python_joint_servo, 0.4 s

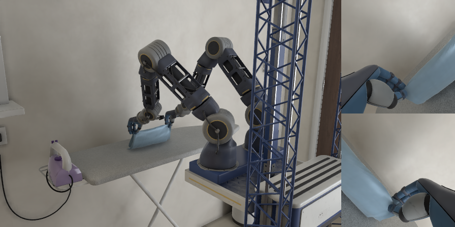R joints -6 36 5 123 16 -35 -11, 747 -45 981, 31 1 -95, 95 3 31, 0, tips 13 34 103, 18 46 105, 3 45 104, -10 41 103. L joints 38 40 39 126 18 -37 -35, 736 176 989, 31 1 -95, -95 -8 -31, 0, tips 13 -36 102, 17 -48 104, 3 -45 104, -10 -44 102. Torso joints 600. Camera -619 1012 1498, 76 -60 -25, -62 -79 0
right.servo_j([-0.109, 0.626, 0.092, 2.139, 0.279, -0.603, -0.186])
right.gripper.move(0.000)
right.move_thumb(0.013, 0.034, 0.103)
right.move_index(0.018, 0.046, 0.105)
right.move_middle(0.003, 0.045, 0.104)
right.move_ring(-0.010, 0.041, 0.103)
left.servo_j([0.670, 0.700, 0.674, 2.194, 0.317, -0.644, -0.607])
left.gripper.move(0.000)
left.move_thumb(0.013, -0.036, 0.102)
left.move_index(0.017, -0.048, 0.104)
left.move_middle(0.003, -0.045, 0.104)
left.move_ring(-0.010, -0.044, 0.102)
torso.move(0.600)

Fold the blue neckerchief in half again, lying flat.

right.servo_j([-0.105, 0.715, 0.116, 2.279, 0.241, -0.827, -0.132])
right.move_thumb(0.014, 0.042, 0.100)
right.move_index(0.018, 0.040, 0.103)
right.move_middle(0.004, 0.044, 0.104)
left.servo_j([0.706, 0.825, 0.664, 2.341, 0.193, -0.872, -0.572])
left.move_thumb(0.013, -0.041, 0.100)
left.move_index(0.017, -0.045, 0.103)
left.move_middle(0.003, -0.046, 0.104)
